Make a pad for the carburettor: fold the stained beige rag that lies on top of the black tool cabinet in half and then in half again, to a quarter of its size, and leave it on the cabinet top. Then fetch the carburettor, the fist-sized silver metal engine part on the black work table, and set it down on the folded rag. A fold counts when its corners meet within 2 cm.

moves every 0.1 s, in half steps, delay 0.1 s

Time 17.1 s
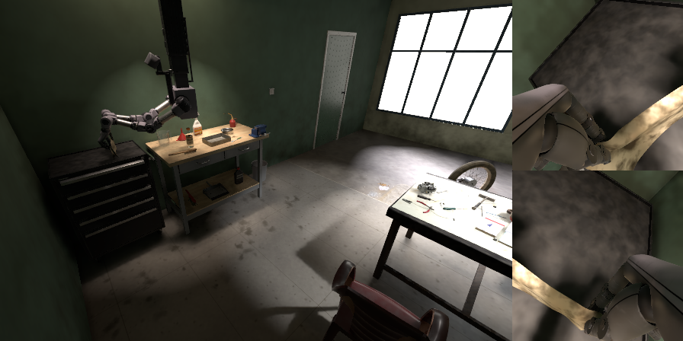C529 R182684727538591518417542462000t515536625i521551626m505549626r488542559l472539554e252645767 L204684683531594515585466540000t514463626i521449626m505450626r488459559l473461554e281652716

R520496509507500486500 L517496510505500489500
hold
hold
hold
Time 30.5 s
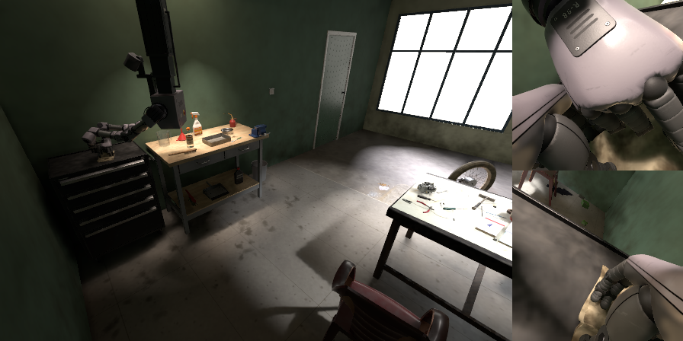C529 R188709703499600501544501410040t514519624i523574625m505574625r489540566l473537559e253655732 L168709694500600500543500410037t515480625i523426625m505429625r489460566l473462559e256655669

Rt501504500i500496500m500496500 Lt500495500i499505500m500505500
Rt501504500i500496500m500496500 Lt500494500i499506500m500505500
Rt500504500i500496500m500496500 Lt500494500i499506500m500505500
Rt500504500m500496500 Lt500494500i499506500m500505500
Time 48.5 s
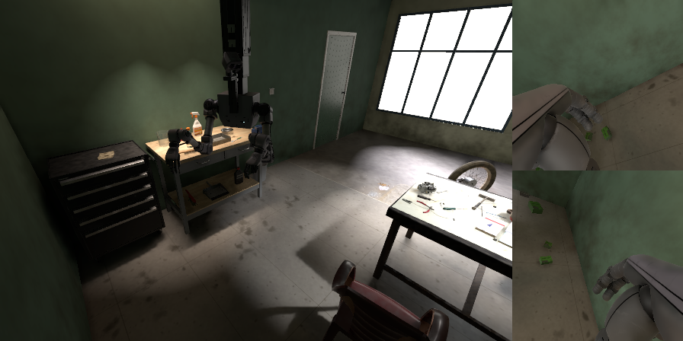C529 R373680577500600500498500400070t515504624i524589625m505589625r489540566l473537560e404678657 L495680558500600500558500581070t514496624i524411625m505411625r489460566l473462559e523686634

R503500500 B500523529
B499534543
B498544554
B498551562
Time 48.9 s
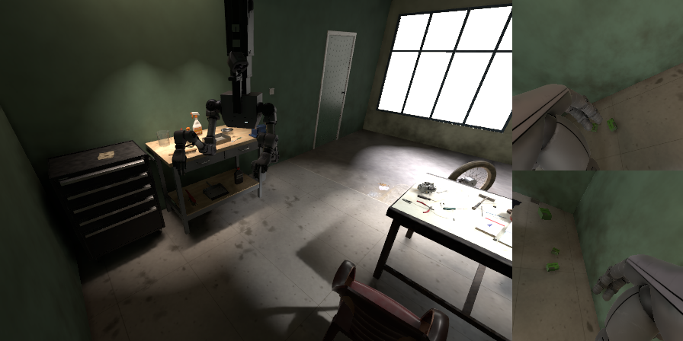C529 R391680567500600500506500400070t515504624i524589625m505589625r489540566l473537560e416678649 L514680558500600500551500586070t514496624i524411625m505411625r489460566l473462559e536686636

B498555568
B497559574
B497559574
B497558573
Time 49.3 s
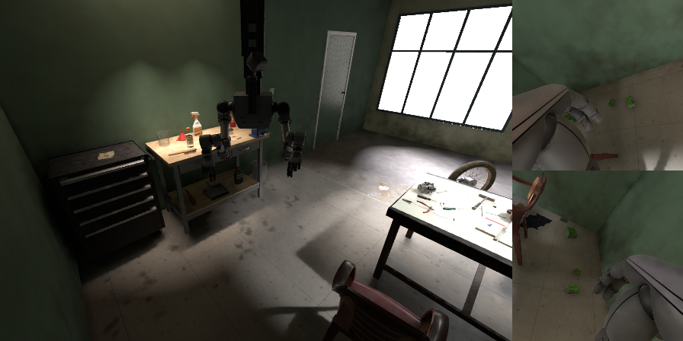C529 R443680548500600500527500404070t515504624i524589625m505589625r489540566l473537560e451678633 L566680564500600500533500594070t514496624i524411625m505411625r489460566l473462559e571686646

B497554568
B498549561
B499544554
B499535544
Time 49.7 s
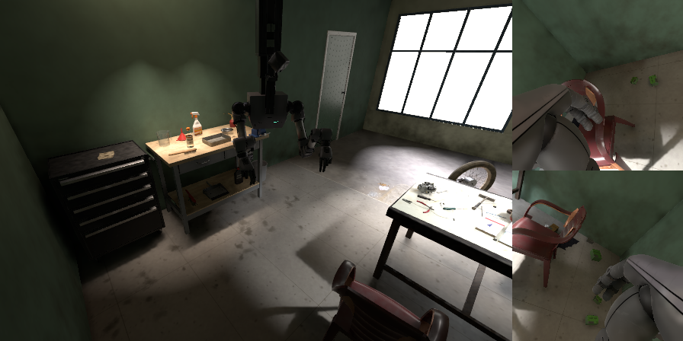C529 R498680540499600500546500411070t515504624i524589625m505589625r489540566l473537560e488678625 L615680582500600500512500599070t514496624i524411625m505411625r489460566l473462559e603686662

B499524531
B500514519
hold
hold
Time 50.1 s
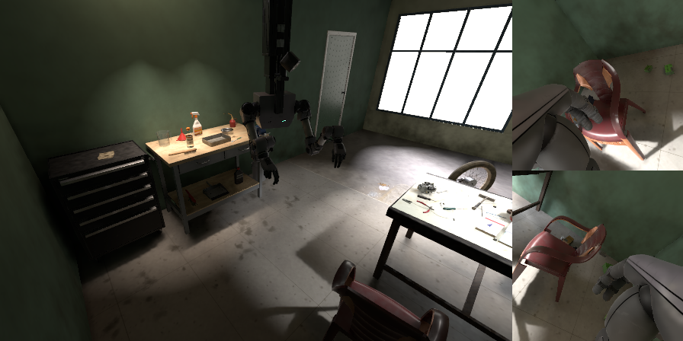C529 R526680541500600500555500417070t515504624i524589625m505589625r489540566l473537560e507678624 L638680595500600500502500600070t514496624i524411625m505411625r489460566l473462559e618686673

hold
hold
hold
hold
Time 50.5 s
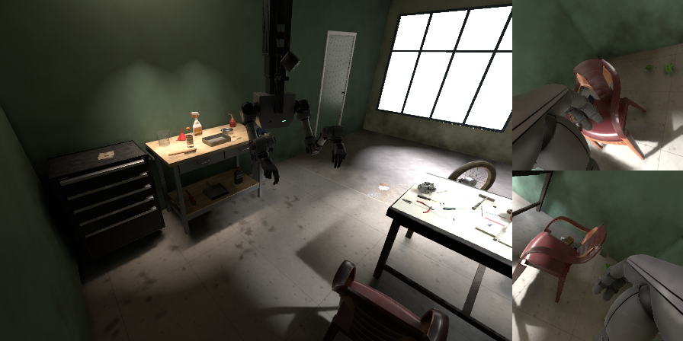C529 R525680541500600500555500417070t515504624i524589625m505589625r489540566l473537560e507678624 L637680594500600500502500600070t514496624i524411625m505411625r489460566l473462559e617686673

hold
B501501502
B503506509
B507515521
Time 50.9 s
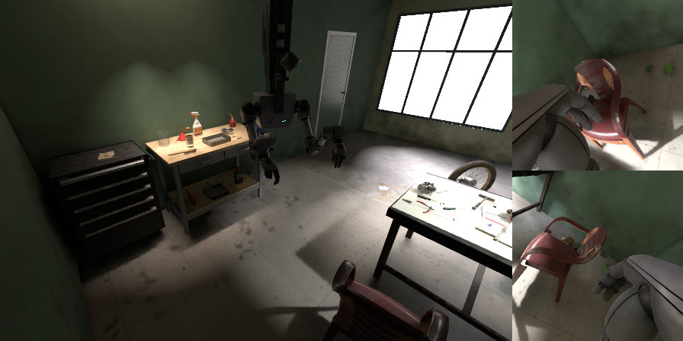C529 R528680540500600500556500417070t515504624i524589625m505589625r489540566l473537560e509678624 L639680595500600500501500600070t514496624i524411625m505411625r489460566l473462559e619686673

B512524534
B516531545
B518538555
B520544563
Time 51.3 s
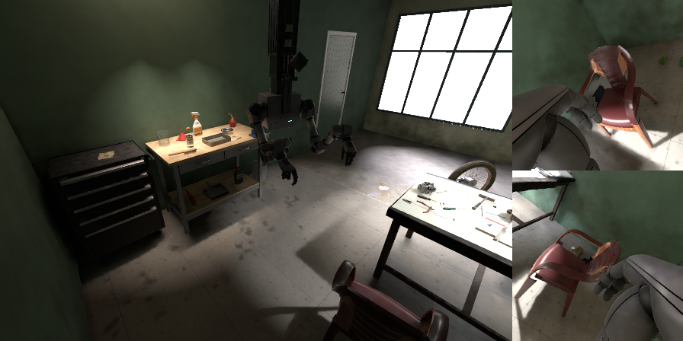C529 R557680538500600500565500424070t515504624i524589625m505589625r489540566l473537560e524678620 L661680604500600500490500600070t514496624i524411625m505411625r489460566l473462559e630686679

B522549570
B523551573
B524553575
B524552574
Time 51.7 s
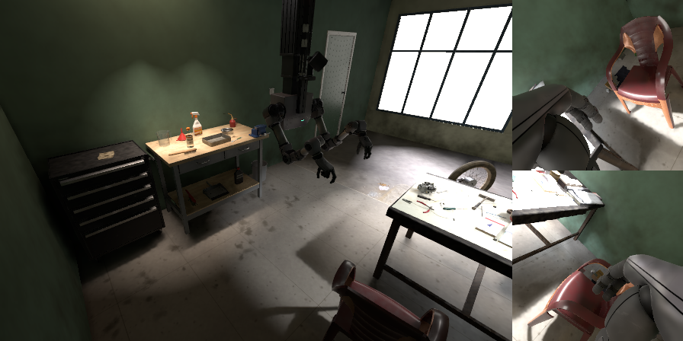C529 R614680543500600500580500439070t515504624i524589625m505589625r489540566l473537560e563678616 L702680631500600500469500595070t514496624i524411625m505411625r489460566l473462559e654686696

B522550571
B521547568
B519541560
B517535552
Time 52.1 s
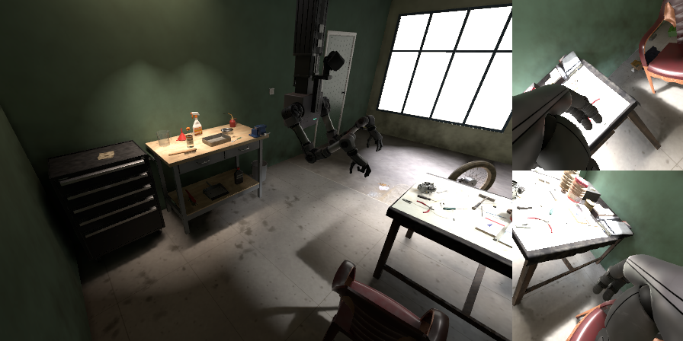C529 R669680561500600500591500458070t515504624i524589625m505589625r489540566l473537560e605678622 L736680666500600500449500586070t514496624i524411625m505411625r489460566l473462559e676686719

B514528541
B510521530
B506512518
B503504508
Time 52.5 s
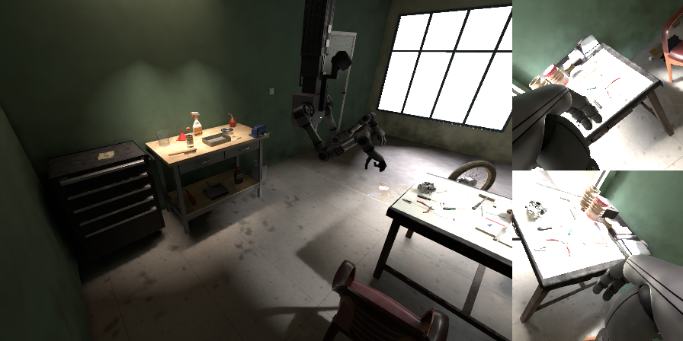C529 R696680575500600500595500469070t515504624i524589625m505589625r489540566l473537560e628678629 L751680687500600500440500580070t514496624i524411625m505411625r489460566l473462559e686686735

B506502508
B514505518
B523510532
B530514544
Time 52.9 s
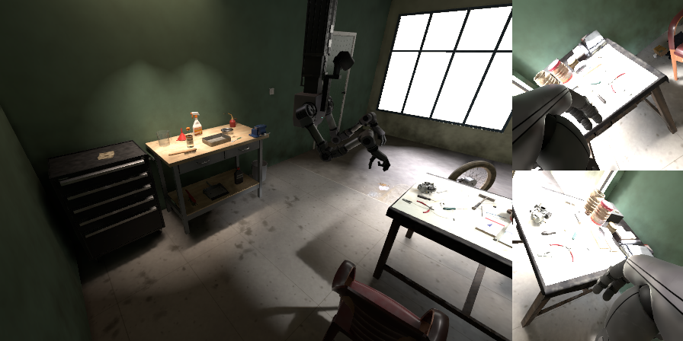C529 R705680578500600500596500473070t515504624i524589625m505589625r489540566l473537560e635678629 L755680692500600500436500577070t514496624i524411625m505411625r489460566l473462559e688686738

B537517554
B543520563
B548523570
B550524573
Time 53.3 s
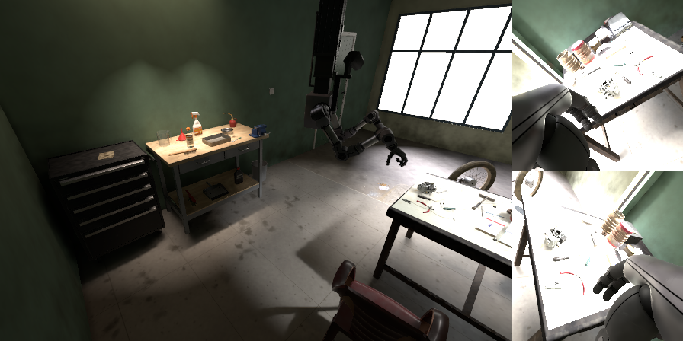C529 R745680594500600500599500490070t515504624i524589625m505589625r489540566l473537560e663678632 L774680714500600500424500565070t514496624i524411625m505411625r489460566l473462559e699686747

B551525575
B551525576
B550524573
B547522568
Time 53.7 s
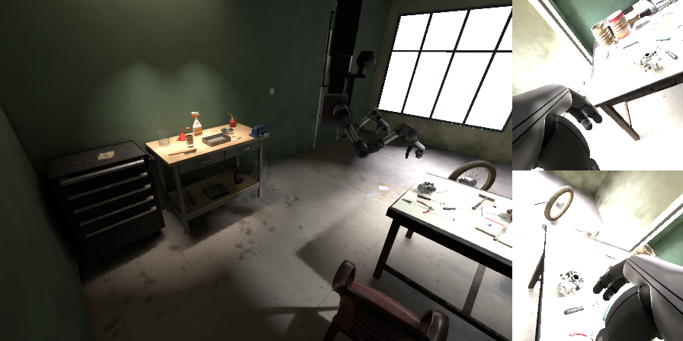C529 R797680629500600500599500516070t515504624i524589625m505589625r489540566l473537560e712678647 L794680753500600500410500543070t514496624i524411625m505411625r489460566l473462559e714686768

B543521564
B538518557
B532514546
B525511536
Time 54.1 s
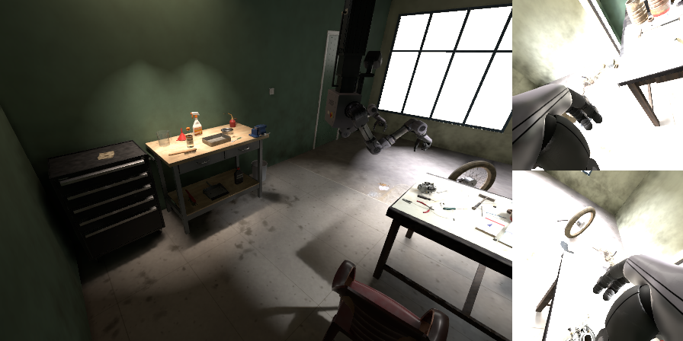C529 R823680657500600500595500531070t515504624i524589625m505589625r489540566l473537560e734678659 L801680780500600500404500528070t514496624i524411625m505411625r489460566l473462559e719686779

B516507523
B507503512
hold
hold
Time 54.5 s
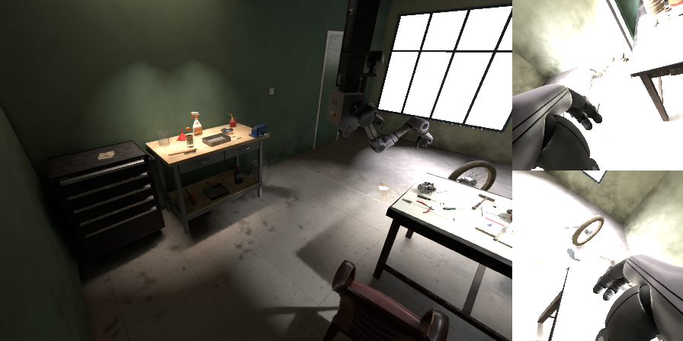C529 R832680669500600500593500537070t515504624i524589625m505589625r489540566l473537560e746678668 L802680790500600500403500522070t514496624i524411625m505411625r489460566l473462559e721686786

hold
hold
hold
hold
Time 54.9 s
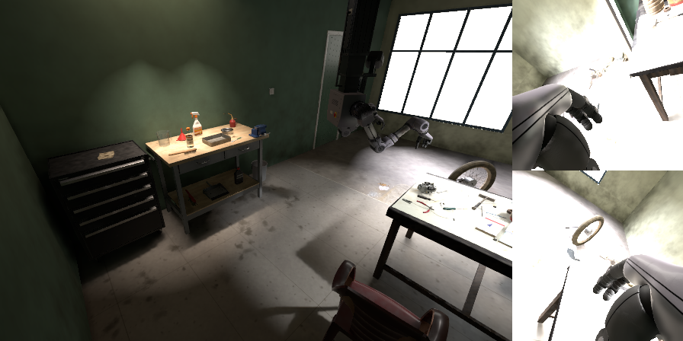C529 R831680669500600500593500537070t515504624i524589625m505589625r489540566l473537560e746678667 L802680789500600500403500522070t514496624i524411625m505411625r489460566l473462559e721686786

E497501
E483503
E458508
E427513
E397519
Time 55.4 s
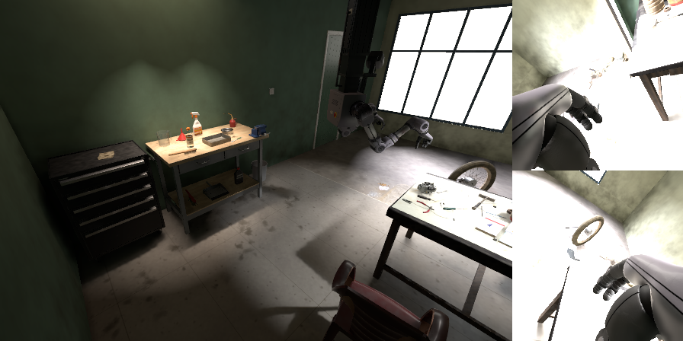C529 R832680669500600500593500537070t515504624i524589625m505589625r489540566l473537560e746678668 L802680789500600500403500522070t514496624i524411625m505411625r489460566l473462559e721686786

E373524
E355527
E342530
E338530
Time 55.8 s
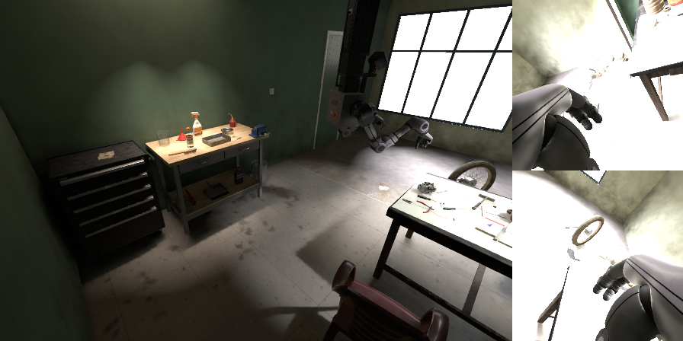C529 R832680669500600500593500537070t515504624i524589625m505589625r489540566l473537560e746678668 L802680789500600500403500522070t514496624i524411625m505411625r489460566l473462559e721686786

E344529
E358527
E379523
E406518
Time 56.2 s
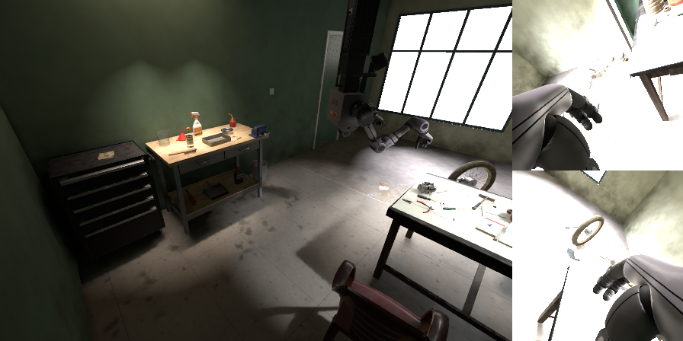C529 R832680669500600500593500537070t515504624i524589625m505589625r489540566l473537560e746678668 L802680789500600500403500522070t514496624i524411625m505411625r489460566l473462559e721686786

E437511
hold
hold
hold
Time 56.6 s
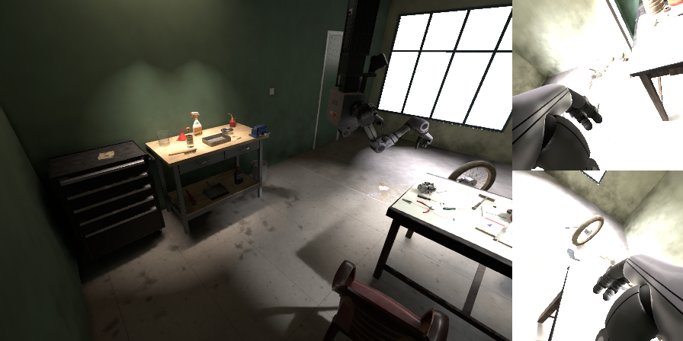C529 R832680669500600500593500537070t515504624i524589625m505589625r489540566l473537560e746678668 L802680789500600500403500522070t514496624i524411625m505411625r489460566l473462559e721686786

hold
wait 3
Rt500499500i500503499
Rt500489500i501514497m500508499r500500506l500500501
Rt500476496i503525492m500521495r500509527l500499514
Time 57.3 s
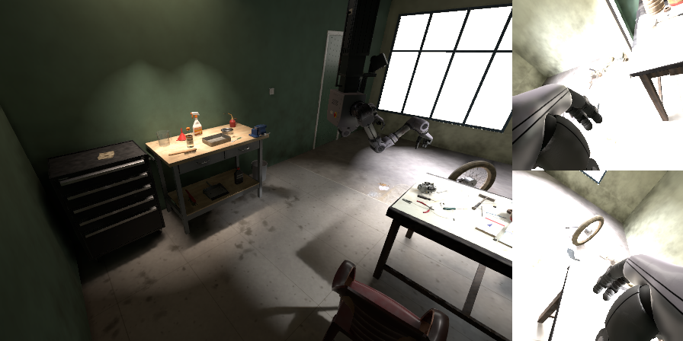C529 R832680669500600500593500537072t515503624i525591625m505590625r489540566l473537560e746678668 L802680789500600500403500522070t514496624i524411625m505411625r489460566l473462559e721686786

Rt500465486i503532485m500535485r497546546l496522540
Rt501471483i503528484m500533483r493585531l487565537
Rt501482487i502517488m500520488r493575510l482586505
Ri501509493m500510492r496543491l486564481
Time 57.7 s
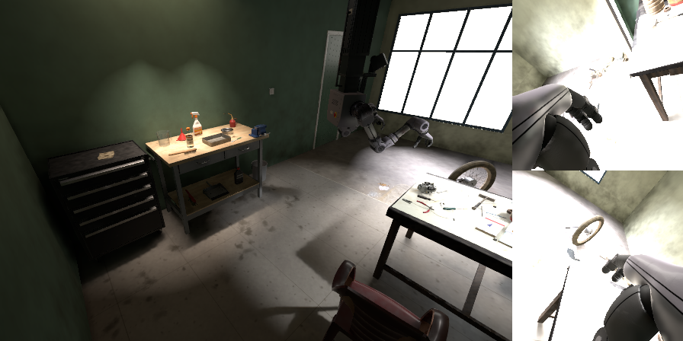C529 R832680669500600500593500537096t515466610i528627609m505627610r484603615l465580606e746678668 L802680789500600500403500522070t514496624i524411625m505411625r489460566l473462559e721686786

Rm500504497r499514493
Rt500499499r499509494l498506492
R504506495500504500500
R511520488501508502500
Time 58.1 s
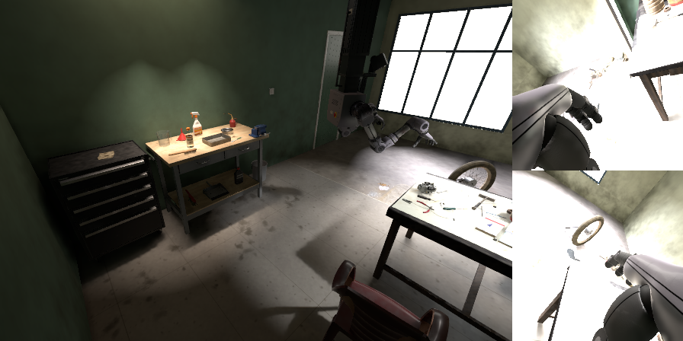C529 R832680669500600500593500536096t515462607i529632604m505633606r481631604l455624582e746678668 L802680789500600500403500522070t514496624i524411625m505411625r489460566l473462559e721686786

R518536476501514502500
R526548466501522502500l500501500
R532560457501526502500
R532568450498528501500l500500501
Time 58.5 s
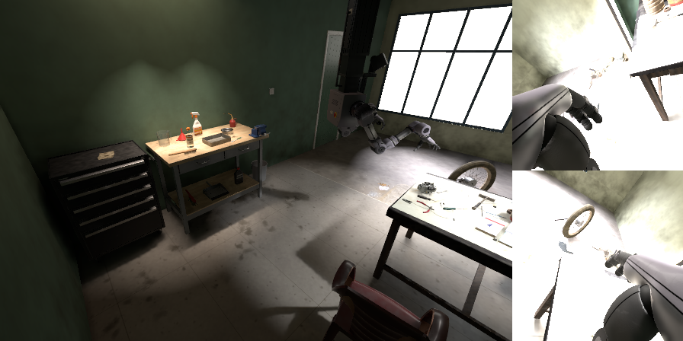C529 R836689663498600501597501524096t515462607i529633604m505633606r481632602l455625581e745679664 L802680789500600500403500522070t514496624i524411625m505411625r489460566l473462559e721686786

R527572443498528501500l500500501
R524572443500528500500
R521572438499528498500
R515568440498526497500
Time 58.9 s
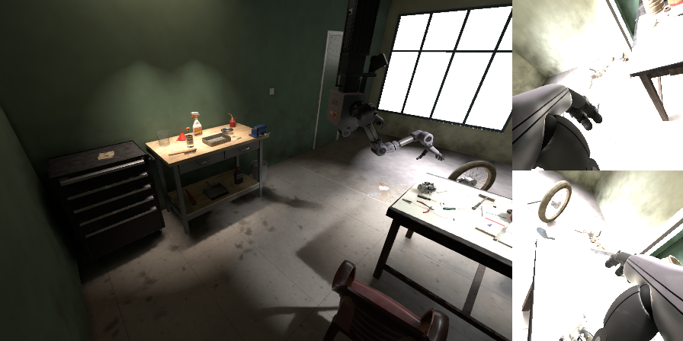C529 R842704651497600501600503503096t515462607i529633604m505633606r481633602l455625582e744680657 L802680789500600500403500522070t514496624i524411625m505411625r489460566l473462559e721686786

R510566438498524497500
R506560441498522497500
R503552447498518497500
R503538462498514497500
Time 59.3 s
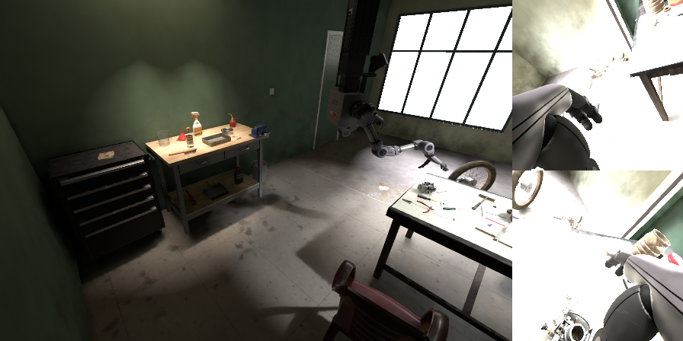C529 R844718637499600501599501486096t515462607i529633604m505633606r481633602l455625582e742681651 L802680789500600500403500522070t514496624i524411625m505411625r489460566l473462559e721686786

R502524477
R501508490499502498500
hold
R500500500
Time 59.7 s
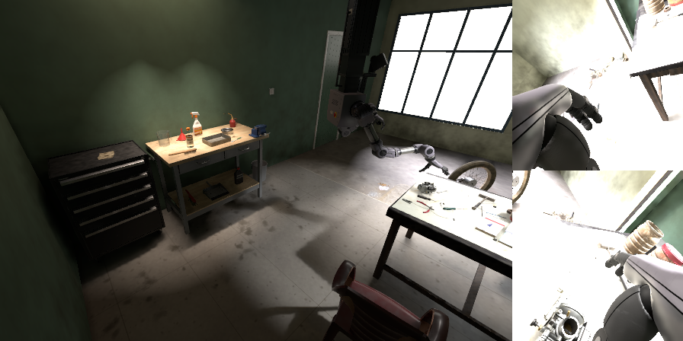C529 R845722633500600500598500481096t515462607i529633604m505633606r481633602l455625582e741681648 L802680789500600500403500522070t514496624i524411625m505411625r489460566l473462559e721686786

hold
R501508502
R501524502
R502542503
R502560503
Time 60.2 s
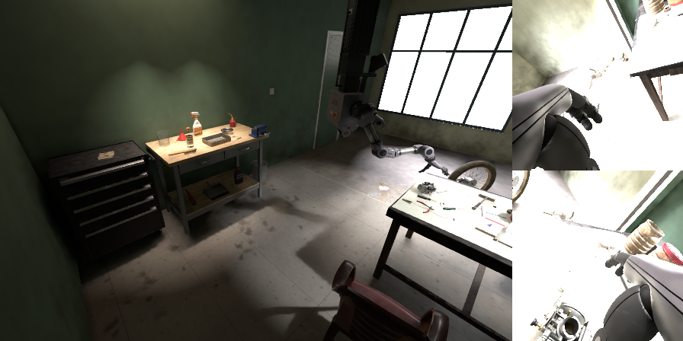C529 R845724633500600500598500481096t515462607i529633604m505633606r481633602l455625582e741681649 L802680789500600500403500522070t514496624i524411625m505411625r489460566l473462559e721686786

R502570503
R501574502
R500572500
R500564500
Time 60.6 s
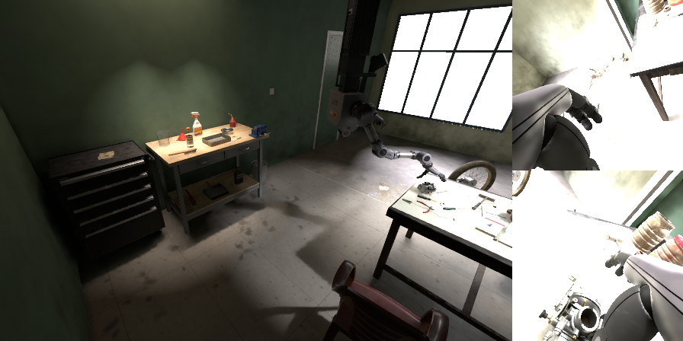C529 R845739634500600500598500481096t515462607i529633604m505633606r481633602l455625582e742681650 L802680789500600500403500522070t514496624i524411625m505411625r489460566l473462559e721686786

R500554500
R500538500
R500528500
R500524500
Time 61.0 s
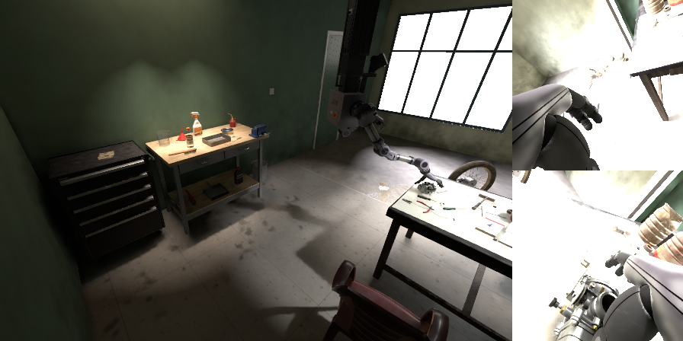C529 R846751634500600500598500481096t515462607i529633604m505633606r481633602l455625582e745679651 L802680789500600500403500522070t514496624i524411625m505411625r489460566l473462559e721686786

R500516500
hold
hold
hold
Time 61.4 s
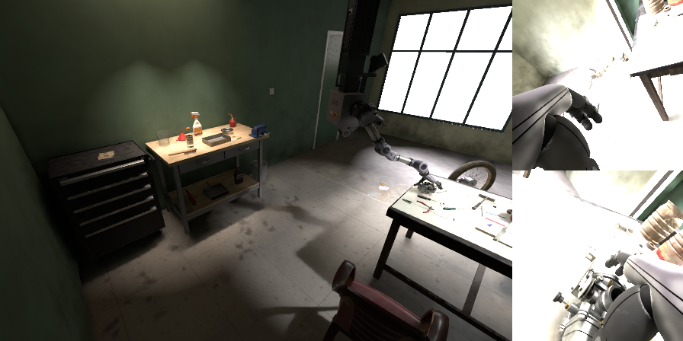C529 R845754634500600500598500481096t515462607i529633604m505633606r481633602l455625582e747678652 L802680789500600500403500522070t514496624i524411625m505411625r489460566l473462559e721686786

hold
Ri500497502m500498502r500499501l500499501
Rt500503502i499494505m500495505r500496504l501497505
Rm500495505
Rt500503502i499496504m500495505r501495504
Rt500505503i500496503m500494504r501495504l501497504
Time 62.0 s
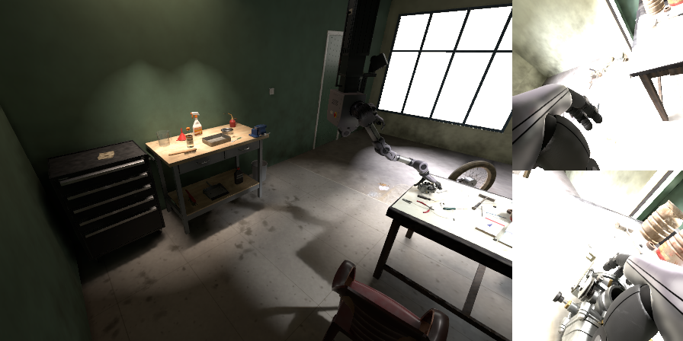C529 R845754634500600500598500481096t516465608i528627609m505628610r481629606l456622586e747678652 L802680789500600500403500522070t514496624i524411625m505411625r489460566l473462559e721686786

Rt499505504i499496504m500494505r500496504l501497504
Rt499504505i499496504m500494504r500496504l501496504
Rt500504505i500496504m500495504r500496504l501495505
Rt500505504i499494504m500495504r501495504l501496504
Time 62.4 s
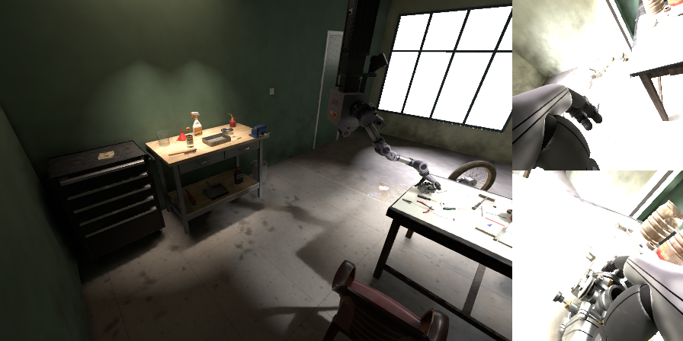C529 R845754634500600500598500481096t515470614i528622614m505621616r482624611l457617591e747678652 L802680789500600500403500522070t514496624i524411625m505411625r489460566l473462559e721686786

Rt500505502i499493504m500495503r501494504l501496504
Ri500499501m500494504r501494504l501496504
Rt500502501i500498501m500499500r501493504l501494505
Rt501508505i500494503m500497500l501495504
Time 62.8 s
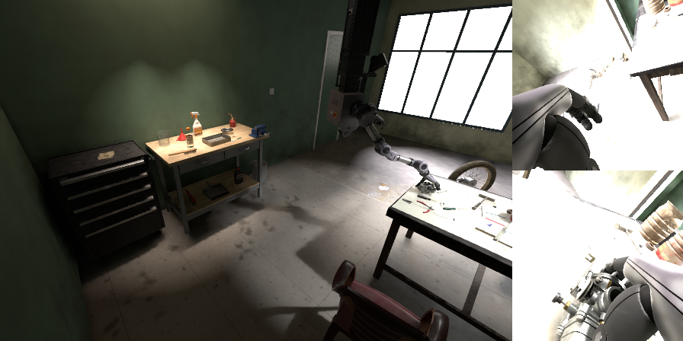C529 R846754633500600500598500481096t515474616i528620616m505617620r483616616l458612596e747678652 L802680789500600500403500522070t514496624i524411625m505411625r489460566l473462559e721686786

Rt500517507i499488504m500494500
Rt500524508i499485505m500492501
Ri499487505m500492502
Rt500520506i499487505m500491503r500499501l500499501
Ri499487505
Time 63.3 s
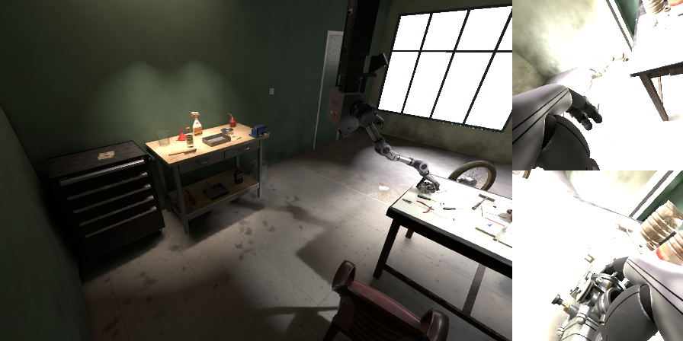C529 R846754634500600500598500481096t515483621i527615618m505616619r483613618l459608599e747678652 L802680789500600500403500522070t514496624i524411625m505411625r489460566l473462559e721686786

Ri499487505m500490503r500498501l500498501
Ri499487505
Ri499487505m500491502r500499501
Rt501520506i499486505r500497501
Ri499486505
Ri499486505r500496501
Ri499486505r500498501
Ri499486505r500498501
Ri499487505r500498501
Ri499487505r500497501
Rt501520506i499486505r500497501
Ri499486505r500497501
Ri499486505r500497501
Ri500486505r500497501
Rt501520506i500486505r500497501
Ri500487505r500497501
Ri500487505r499497501
Ri500487505r499497501
Ri500486505r499497501
Ri500486504r499497501
Rt501520506i500486504r499497501
Ri500487504r499497501
Ri500487505r499497501
Ri500487505r499497501
Ri500487505r499497501
Ri500487505r499497501
Ri500487505r499497501
Ri500487505r499497501
Ri500487505r499497501
Ri500487505r499497501
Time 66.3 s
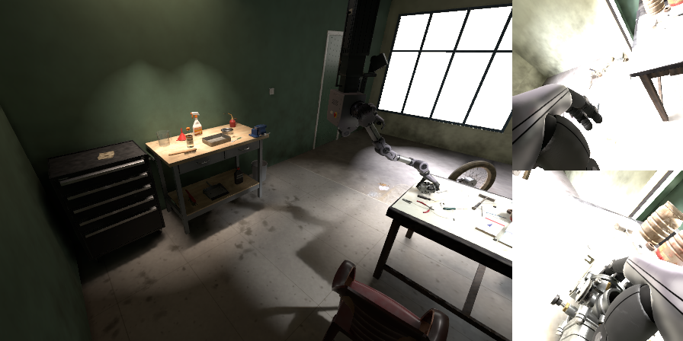C529 R846754633500600500598500481096t515481620i527615618m505615620r483610619l459606600e747678652 L802680789500600500403500522070t514496624i524411625m505411625r489460566l473462559e721686786

Ri500487504r499497501
Ri500487504r499497501
Ri500487504r499497501
Ri500487505r499497501
Ri500487505r499497501
Ri500487505r499497501
Ri500487505r499497501
Ri500487505r499497501
Ri500487504r499497501
Ri500487504r499497501
Rt501519506i500487504r499497501
Ri500487505r499497501
Ri500487505r499497501
Ri501488504r499497501
Ri501487504r499497501
Rt500520506i501487504r499497501
Ri501488505r499497501
Ri501488505r499497501
Ri501487504r499497501
Ri501487504r499497501
Ri501487504r499497501
Ri501487504r499497501
Ri501487504r499497501
Ri501487504r499497501
Ri501488504r499497501
Ri501488504r499497501
Ri501488505r499497501
Rt499519505i501487505r498497501
Ri501487505r498497501
Ri501487504r498497501
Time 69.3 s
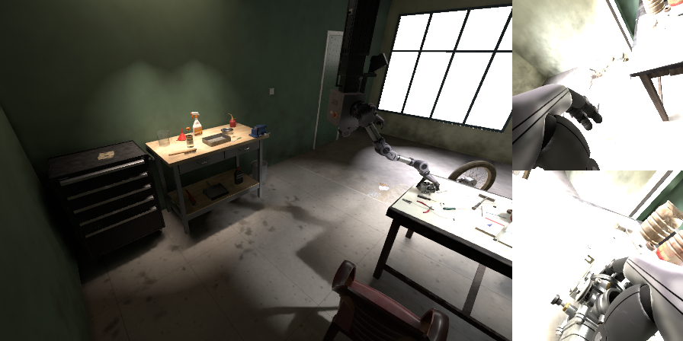C529 R846754633500600500598500481096t516482620i527615618m505614620r483610619l459606600e747678652 L802680789500600500403500522070t514496624i524411625m505411625r489460566l473462559e721686786

Ri501487504m500491502r498496501
Rt500520505i501486505m500490502r498496501l500499500
Ri501487505r498497501
Ri501487505r498497501
Ri501486505r498497501
Ri501486505r498497501
Ri501486505r498497501
Ri501486505r498497501
Ri501486505r498497501
Ri501486505r498497501
Ri501486504r498497501
Ri501486504r498497501
Ri501487504r498496501
Ri502487505r498496501
Ri502487505r498497501
Ri502487505r498497501
Ri502486505r498497501
Ri502486505r498497501
Ri502486505r498497501
Rt501519505i502487504r498497501
Ri502487504r498497501
Ri502487504r498497501
Ri502487505r498497501
Ri502487505m499490503r498497501
Ri502487505r497497501
Ri502487504m499490502r497497501
Ri502487504m499490502r497497501
Ri502487504m499490502r497497501
Ri502487505m499491502r497497501
Ri502487505m499491502r497497501
Ri502487505m499491502r497497501
Ri502487504m499491502r497496501
Ri502487504m499491502r497496501
Ri502487504m499491502r497497501
Ri502487505m499491502r497497501
Ri502487505m499491502r497497501
Ri502487505m499491502r497497501
Ri502487504m499491502r497497501
Ri502487504m499491502r497497501
Ri502487504m499491502r497496501
Ri502487505m499491502r497496501
Ri503487505m499491502r497496501
Ri503487505m499491502r497497501
Ri503487505m499491502r497497501
Ri503487505m499491502r497497501
Ri503487504m499491502r497497501
Ri503487504m499491502r497497501
